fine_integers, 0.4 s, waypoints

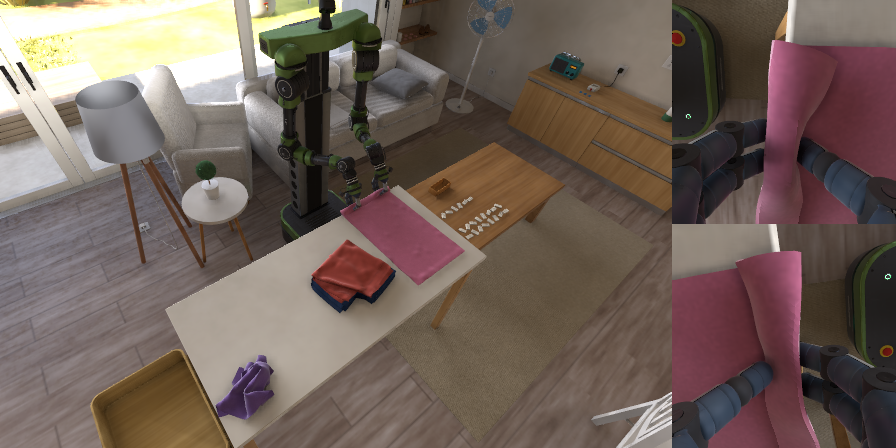R 449 -135 806, 9 -1 -100, -99 7 -9, 13, tips 0 -16 145, 12 14 147, -12 15 146. L 449 57 806, 9 -1 -100, 100 -4 9, 13, tips 0 14 145, 12 -16 146, -12 -16 146. Base. Camera 1375 -1081 2140, -49 45 -75, 62 78 5
44890,-13516,80605,-21016,22515,-1011,1335,0,-1616,14497,1151,1404,14690,-1152,1454,14609,44896,5698,80645,22112,21340,861,1295,0,1414,14478,1151,-1629,14650,-1152,-1552,14603,0,0,0

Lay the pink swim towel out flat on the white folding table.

45114,-13563,80951,-21432,22961,26,28,0,-652,14099,1152,645,14335,-1151,742,14359,45196,5755,80970,22602,21837,-36,64,0,506,14174,1151,-921,14395,-1152,-895,14449,9,-20,0
